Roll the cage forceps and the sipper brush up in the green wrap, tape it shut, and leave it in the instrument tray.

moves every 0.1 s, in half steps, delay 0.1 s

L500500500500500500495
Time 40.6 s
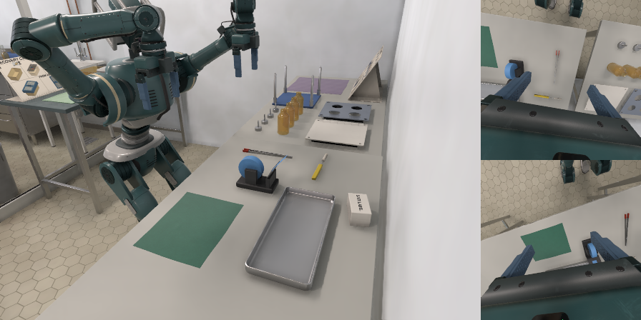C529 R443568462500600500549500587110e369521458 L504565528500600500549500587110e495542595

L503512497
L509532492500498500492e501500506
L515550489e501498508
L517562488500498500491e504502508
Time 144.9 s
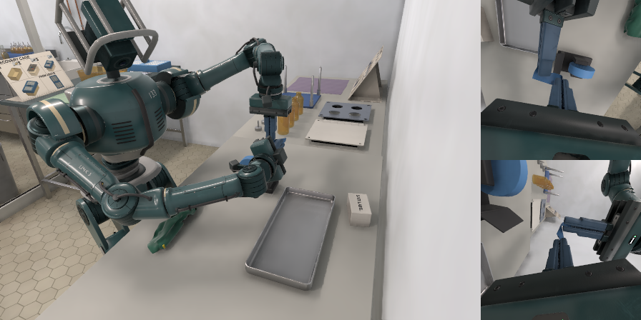C529 R526599452540500592469406514001e430607396 L519599458500600500409500541002e515549534

R504508502517502533500
R503508500515500532500
R501504499508500520500
hold
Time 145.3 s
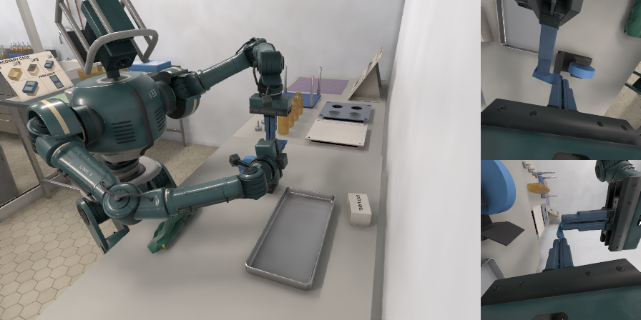C529 R527600453540500592491401504001e430607397 L519599458500600500409500541002e515549534

R501500499501502501500
hold
R501500499500500500515
R501500499499500499500
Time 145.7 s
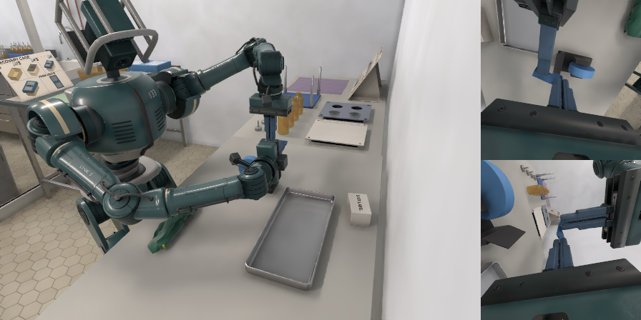C529 R527600453540500591493400503001e430607397 L519599458500600500409500541002e515549534

hold
hold
hold
hold
R499504501506500513497
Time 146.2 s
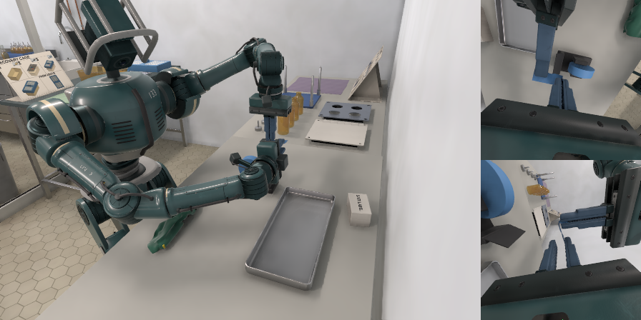C529 R527600453540500591492400504016e430607397 L519599458500600500409500541001e515549534

R499508501513500526494
R499510501514500533500e497510503
R499510501514500533500e496508501
R497510503514500533500
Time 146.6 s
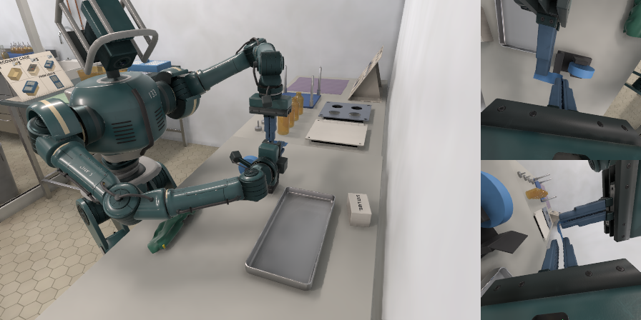C529 R526602453540500591513401494010e430608397 L519599458500600500409500541001e515549534

R497508500515500532497
R496510501517500533500
R497510503515500535500e496512504
R496508504514500533500
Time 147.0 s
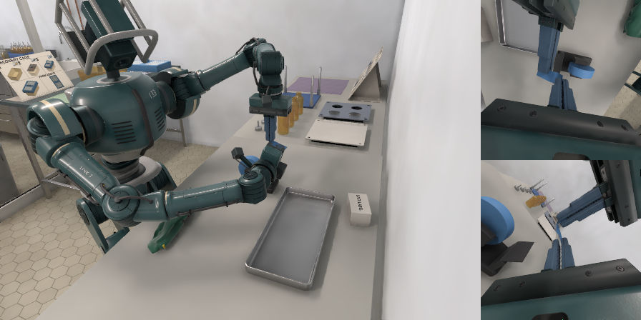C529 R526604453541500591533407485005e429610397 L519599458500600500409500541001e515549534

R496508504514500533500
R494508503515500535500
R493506504515500535500
R493506504515500535500
